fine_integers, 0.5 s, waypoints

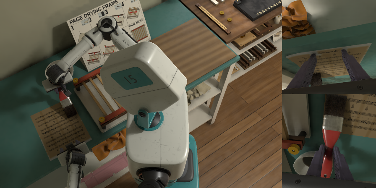R 517 -339 104, 19 -30 -93, 85 53 0, 23. L 443 -75 18, 35 -55 -76, 85 53 0, 66. Base. Camera 59 545 1438, 4 -55 -84, -100 -4 -2
51697,-33928,10399,13598,24563,-2520,2290,44335,-7492,1764,11996,21763,-4433,6570,0,0,0

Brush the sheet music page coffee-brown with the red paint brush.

51912,-34110,9580,13599,24560,-2515,976,44236,-7402,1282,12097,21855,-4414,6571,-1,1,-5
